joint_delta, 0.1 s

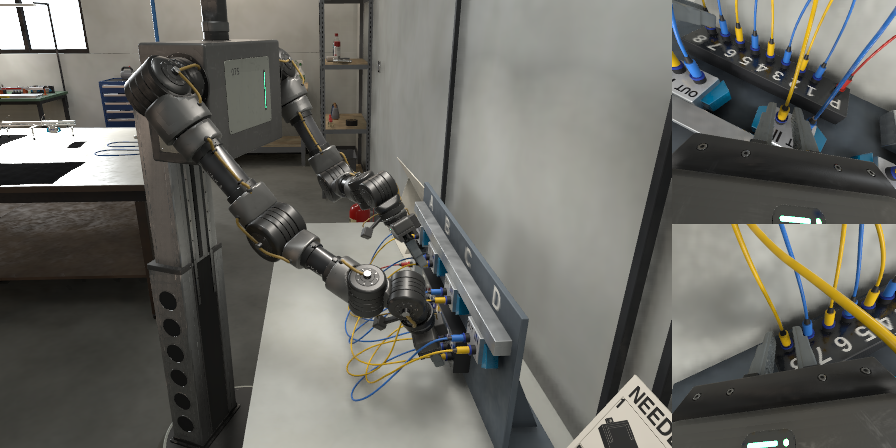R joints 37 -4 25 45 -29 -68 -11, 667 -193 68, 27 41 -87, -37 88 30, 25. L joints 29 3 -51 91 4 -84 75, 582 15 186, 56 -4 -83, -37 88 -29, 23. Torso joints 931. Base. Camera 780 -1123 731, -32 87 -37, 94 35 0

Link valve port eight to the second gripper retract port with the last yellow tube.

R502500499498502500500502 L498500502500499502499503 B500500500
